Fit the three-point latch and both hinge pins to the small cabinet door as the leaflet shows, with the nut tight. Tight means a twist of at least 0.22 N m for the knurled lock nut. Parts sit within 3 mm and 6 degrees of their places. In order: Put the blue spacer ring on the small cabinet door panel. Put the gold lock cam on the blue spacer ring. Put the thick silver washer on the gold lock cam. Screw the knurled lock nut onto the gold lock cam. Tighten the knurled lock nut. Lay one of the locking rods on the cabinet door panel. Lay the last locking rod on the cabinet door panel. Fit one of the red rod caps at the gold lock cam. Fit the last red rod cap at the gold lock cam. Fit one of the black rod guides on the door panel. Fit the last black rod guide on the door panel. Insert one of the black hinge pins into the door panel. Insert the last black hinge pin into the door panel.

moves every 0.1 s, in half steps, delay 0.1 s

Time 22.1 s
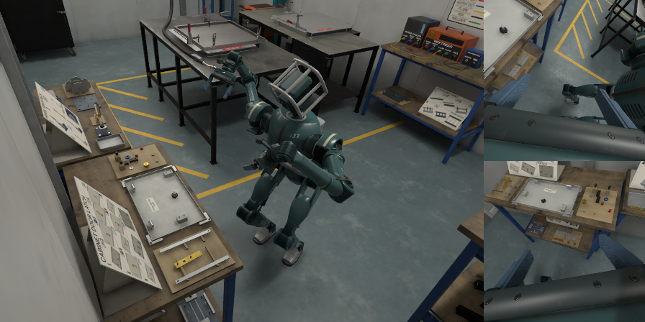C538 R477684624456566440415490552110e525699706 L526701511456566561569482570110e611709479

hold
R500496500 L500496500
R500482500e500482500 L500482500e500482500
R500466500e500466500 L500466500e500464500
R500454500e500456500 L500454500e499456501
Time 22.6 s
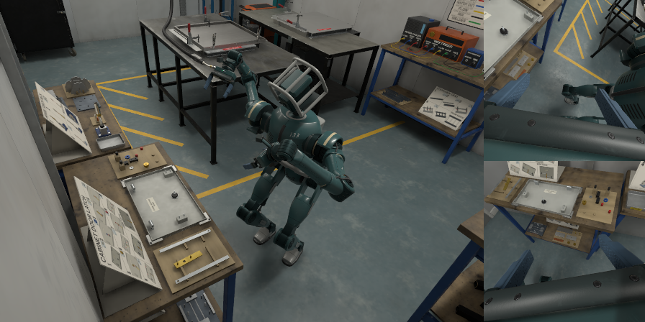C538 R477681624456566440415490552110e525697706 L526698511456566561569482570110e610707479

R500452500e499454499 L500452500e497456500
R500452500e499454499 L500452500e497456500
R500458500e500458500 L500458500e500458500
R500462500e500460500 L500462500e500460500
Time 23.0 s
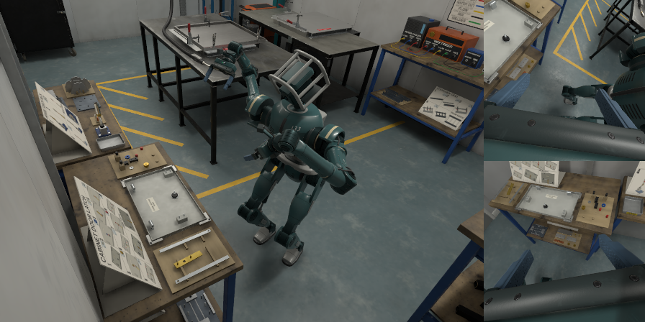C538 R477670624456566440415490552110e524687705 L526687511456566561569482570110e610697479

R500462500e501462501 L500462500e501460499
R500468500e501466501 L500468500e504464499
R500482500e501480501 L500484500e504478499
L500496500
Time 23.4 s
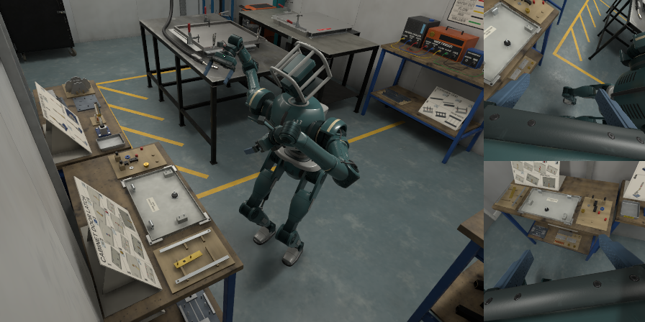C538 R477663624456566440415490552110e525679706 L526680511456567561569482570110e610688479

hold
hold
hold
L513508482499486496500
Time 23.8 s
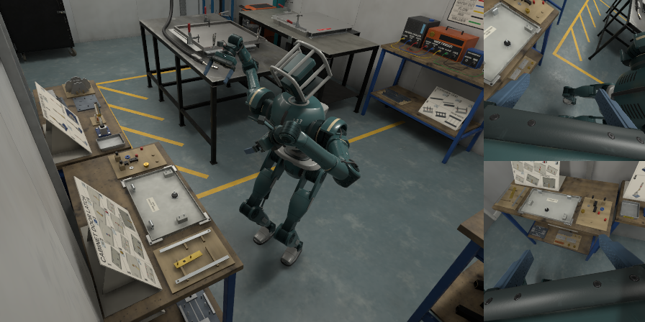C538 R477663624456566440415490552110e525678706 L526680511456567561569482570110e611688479

R500500500 L526518464496470493500
L532522455496466493500
L531522457496466490500
L529524458496466490500
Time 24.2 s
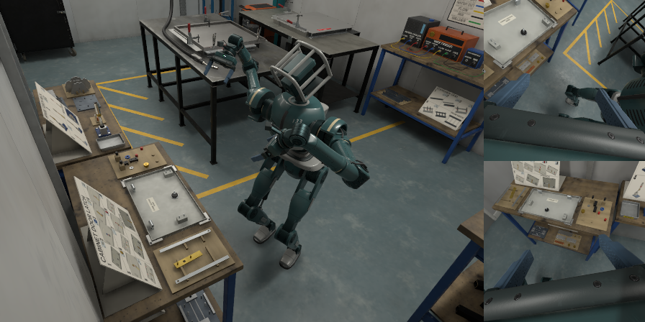C538 R477663624456566440415490552110e525678706 L532684504449570549553480583110e619688479

L531522457496466490500
L532522455496466490500
L533522457496466490500
L533524457496466490500
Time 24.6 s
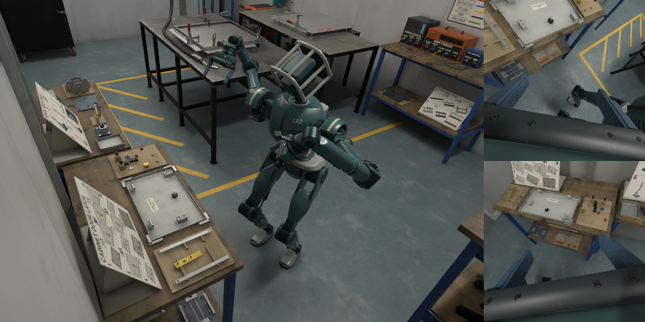C538 R477663624456566440415490552110e525678706 L537688495444575535531480593110e630689479

L533522457495466491500
L533522457495466491500
L533522457496466490500
L533522457496466490500
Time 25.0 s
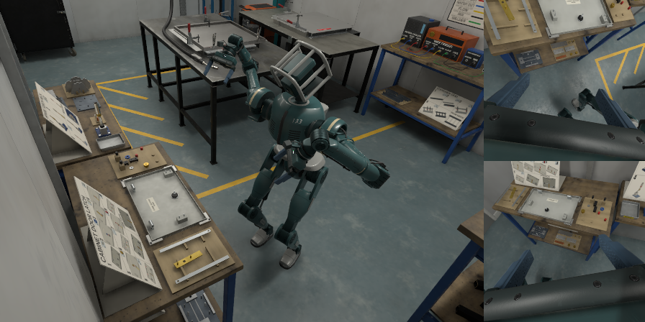C538 R477663624456566439415490552110e525678706 L546694485442580515501482598110e640690481

L533522457496466490500
L536522457497466491500
L536522457496466490500
L536522457496466490500e527494510
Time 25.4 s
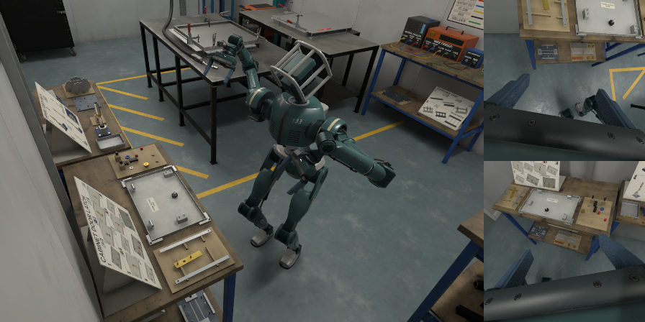C538 R477663624456566439415490552110e525678706 L553699475446584498474486596110e646690483

L535522458495466491500e522498509
L536522457495466491500e518502507
L536522457496466490500
L536520457496466490500
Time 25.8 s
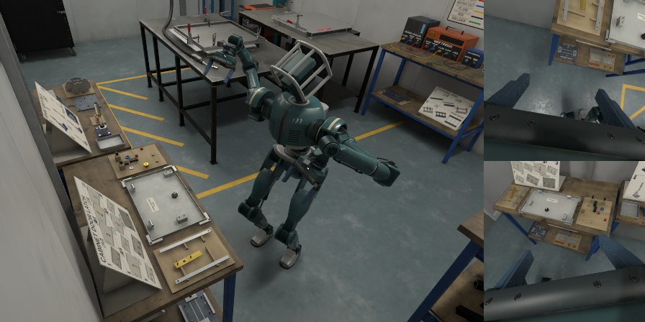C538 R477663624456566440415490552110e525678706 L561704466455588482450492586110e651690485

L536522460496466490500
L539522460496466490500
L536520463496468493500
L522512476497480494500
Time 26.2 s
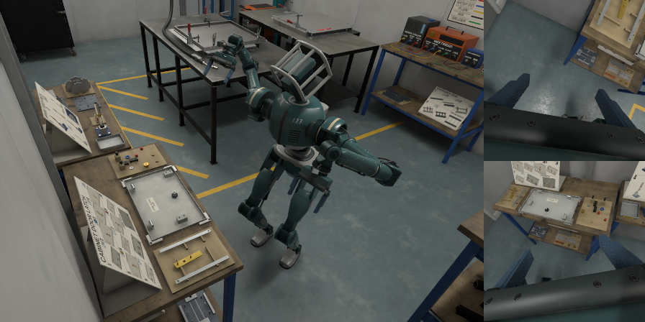C538 R477663624456566440415490552110e525678706 L570708457468590470429498570110e654691486

hold
hold
hold
L500500500
R497502500
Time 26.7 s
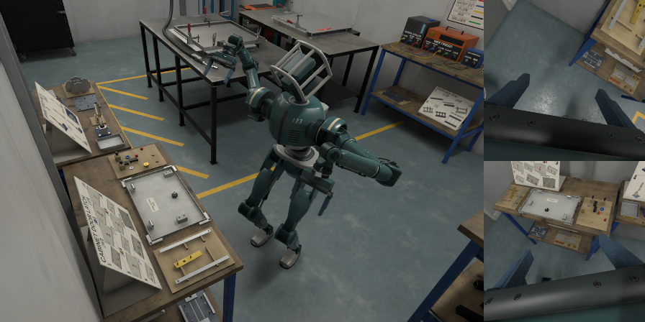C538 R477663624456566440415490552110e525678706 L571709455471590467425500566110e654691486

R492506500499500496500e490506501
R482512498496502493500e473512498
R469518497496504490500e458516496
R461526494496504487500e451520495
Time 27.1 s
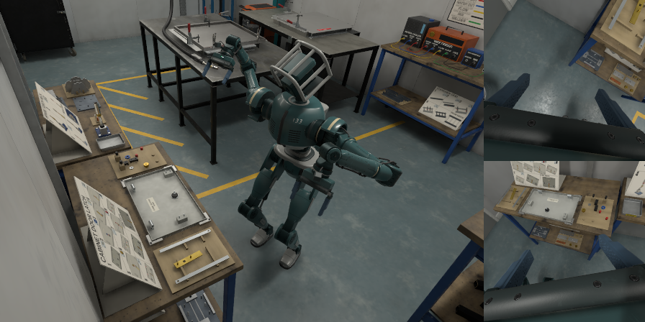C538 R474665623458567439415494553110e522680706 L571709455471590467425500566110e654691486

R455532488496504484500e437524489
R448540481497504483500e427530484
R444546471499504482500e418530476
R444552459500504480500e414532469
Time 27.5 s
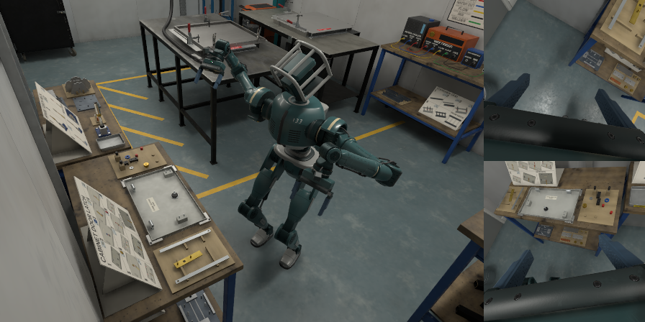C538 R463672620464570438417506555110e509685703 L571709455471590467425500566110e654691486

R447558448505504479500e410530459
R450562437507504482500e410524447
R456562428510504485500e411524439
R463562421512506486500e414520430
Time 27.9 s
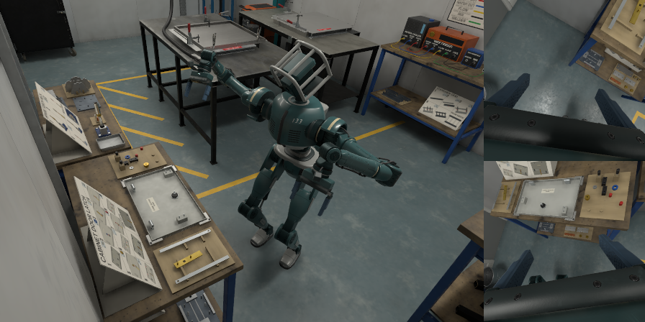C538 R452686608474577442420516558110e489691694 L571709455471590467425500566110e654691486

R472560416514504489500
R482556415516504493500
R490550415517504497500e439508417
R496542418517504500500e449502418
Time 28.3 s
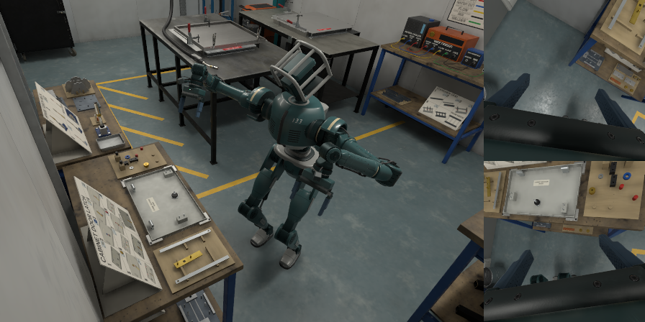C538 R446699589478585452423515562110e472695678 L571709455471590467425500566110e654691486

R500536425514502503500e460496424
R504532435514502506500e467498431
R505524445513502507500e474496439
R507518455508502506500e483492450
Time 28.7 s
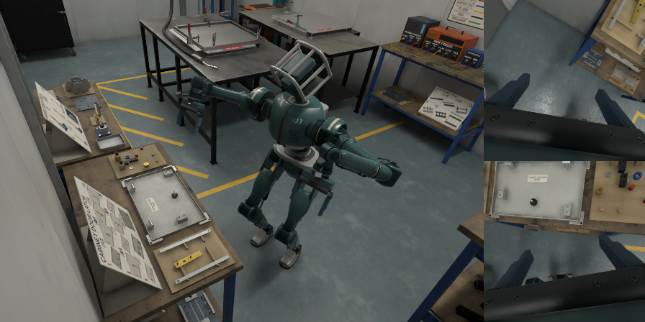C538 R447706574475589463424506565110e462695661 L571709455471590467425500566110e654691486

R506514466506502506500 L500500500
R503508477504500504500
R502504487
hold
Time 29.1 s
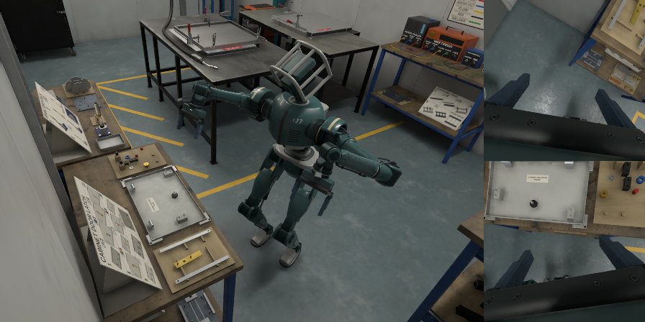C538 R448709567471590467425500566110e459694652 L571709455471590467425500566110e654691486

hold
hold
B502500499
B510498494
B522495486
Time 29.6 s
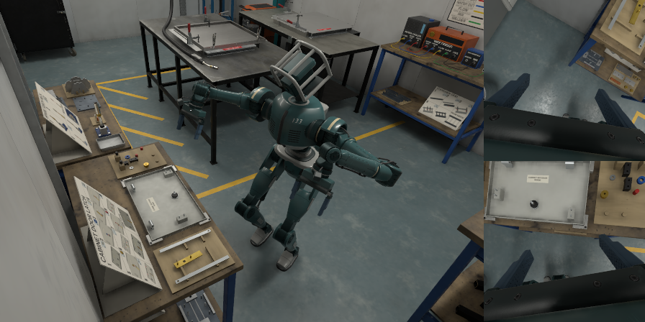C538 R447709567471590467425500566110e459694651 L571709455471590467425500567110e654691486

L496502499500500500500 B534492478
B544489472
B553487467
B558486464
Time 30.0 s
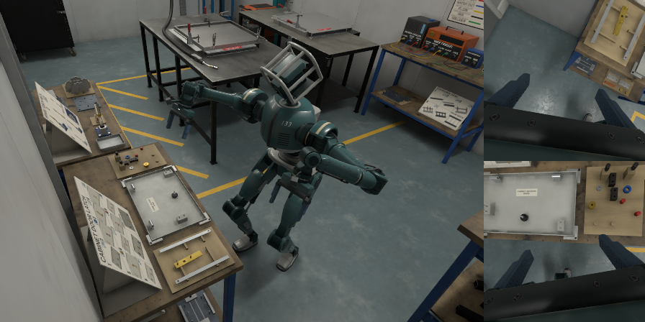C538 R431709567469590469430500571110e451694651 L547709447468590469430500572110e635691474

B560485462
R500500500 B560485462
B557486464
B550487468
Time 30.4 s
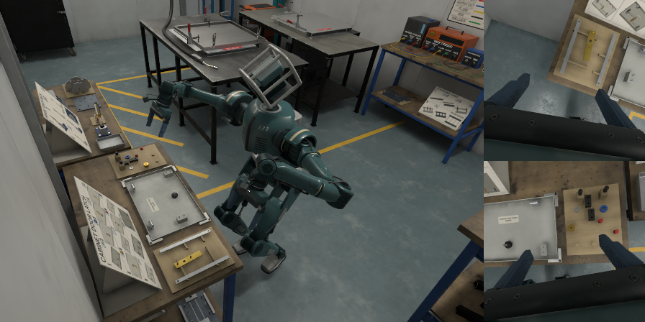C538 R405709570466590473438500579110e435694651 L506709437465590473439500579110e598691455

B541489474
B531492480
B519496488
hold
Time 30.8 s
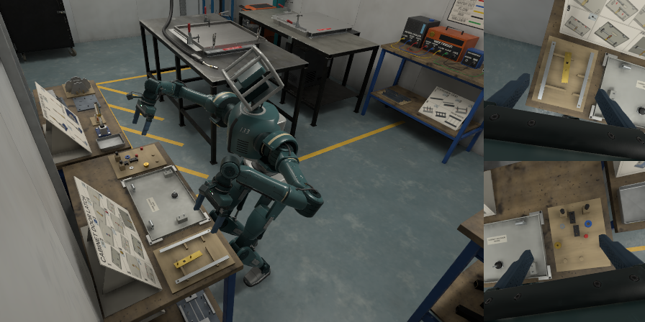C538 R389709574464590476444500583110e423694653 L479709434464590476445500583110e569691443

hold
hold
hold
hold
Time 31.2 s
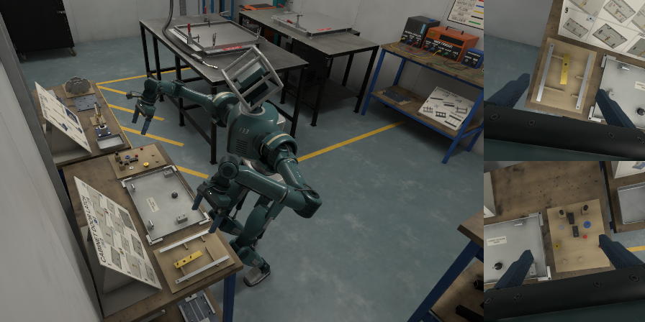C538 R389709574464590476445500583110e422694653 L479709434463590476445500584110e567691442

hold
R499502501500500500460 L500502500500500500460
R489520505500502500460 L494518497500498500460
R476540509500504500460 L486540494501498499460
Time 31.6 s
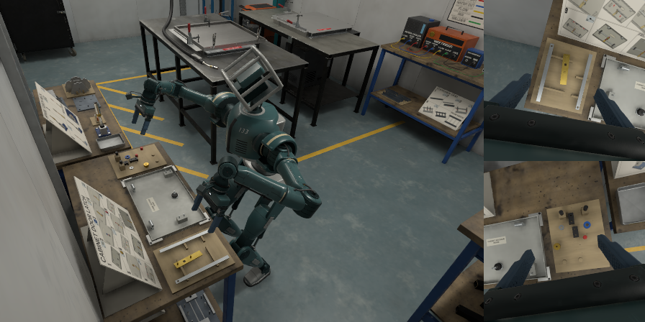C538 R388709574464590476445500583101e422694653 L479710434463590476445500584101e567691442

R463562513501508499460 L476564490501496499460
R453580517501510499460 L471580487501494499460
R447588520501510499460 L468588487501494499461
R447588520500510500464 L468590487500494497500
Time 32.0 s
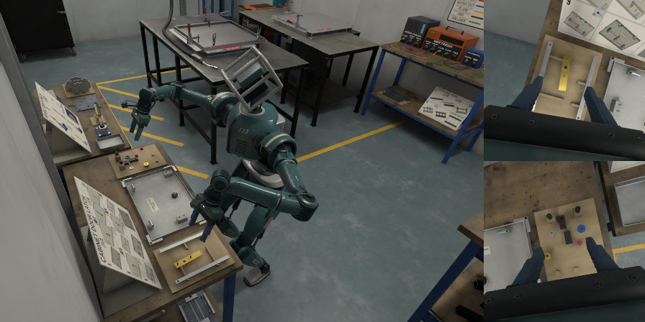C538 R380724578463591479450500586065e424698656 L473725432465591476442500582065e565695442

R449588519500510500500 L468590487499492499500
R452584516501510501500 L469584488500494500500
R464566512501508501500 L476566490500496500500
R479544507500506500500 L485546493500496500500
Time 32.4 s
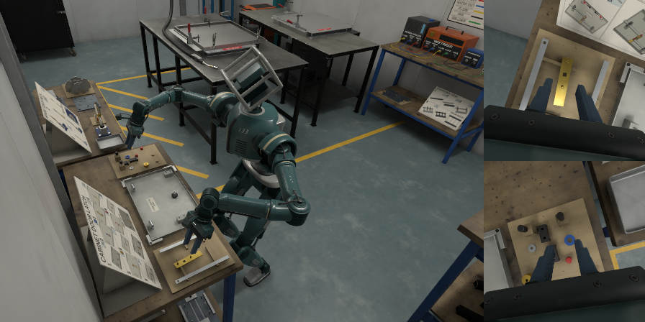C538 R369743582462591483456499590034e425703657 L467743429468591474438500579040e560700441

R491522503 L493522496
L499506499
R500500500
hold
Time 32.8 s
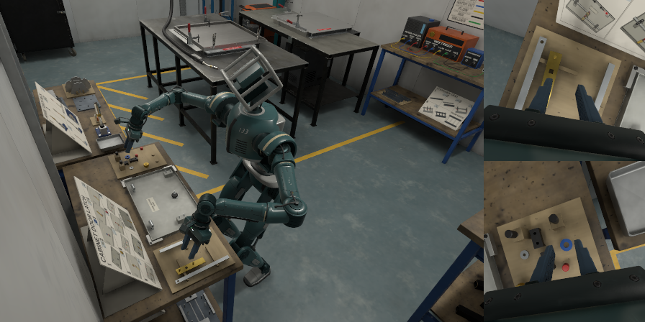C538 R367747582462591483458499591034e425705657 L465748428468591474437500578040e558702441

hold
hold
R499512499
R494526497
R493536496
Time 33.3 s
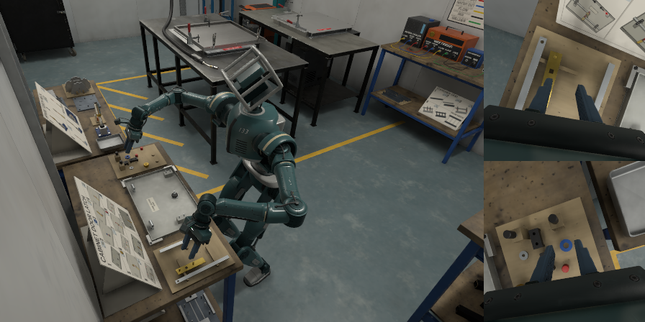C538 R367749582462591483458499591034e425705657 L465748428468591474437500578040e558702441

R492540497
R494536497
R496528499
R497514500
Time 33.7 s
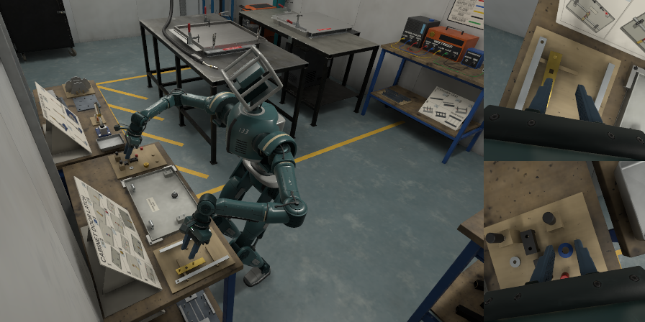C538 R365757582462591483458499591034e424707655 L465748428468591474437500578040e558702441

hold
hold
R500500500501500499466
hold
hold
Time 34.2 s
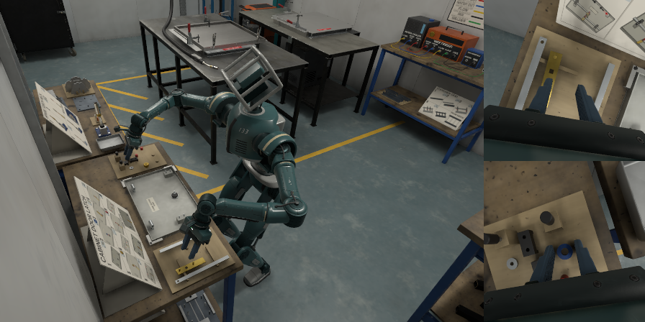C538 R365758582462591484458499591031e424708655 L465748428468591474437500578040e558702441

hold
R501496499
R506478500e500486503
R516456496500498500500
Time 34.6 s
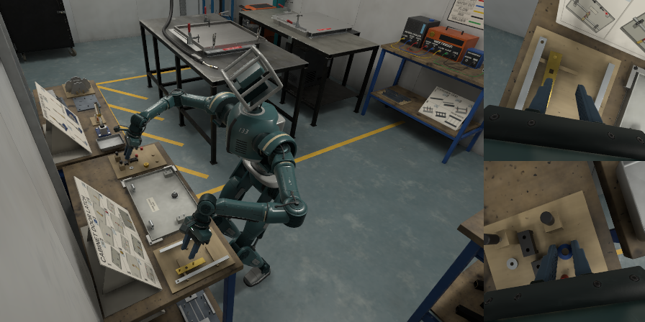C538 R365758582462591484458498591024e424708655 L465748428468591474437500578040e558702441

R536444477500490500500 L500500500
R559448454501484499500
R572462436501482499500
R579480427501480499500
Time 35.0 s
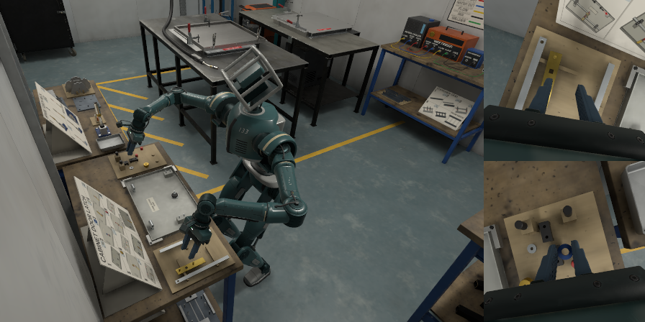C538 R373747576463591482452498588024e423704655 L465748428468591474437500578040e558702441

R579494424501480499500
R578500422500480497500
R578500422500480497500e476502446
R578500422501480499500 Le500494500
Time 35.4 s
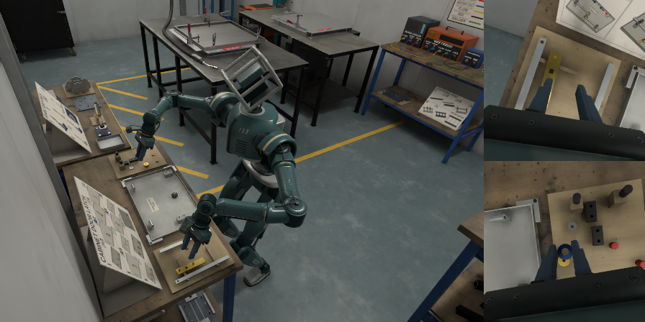C538 R390745560467592477440498580024e419706646 L465748428468591474437500578040e558702441

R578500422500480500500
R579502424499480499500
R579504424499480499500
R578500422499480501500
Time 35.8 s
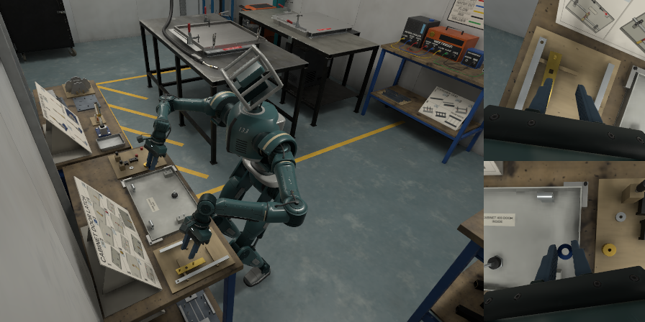C538 R407745543471592473428498570024e414706631 L465748428468591474437500578040e558701441

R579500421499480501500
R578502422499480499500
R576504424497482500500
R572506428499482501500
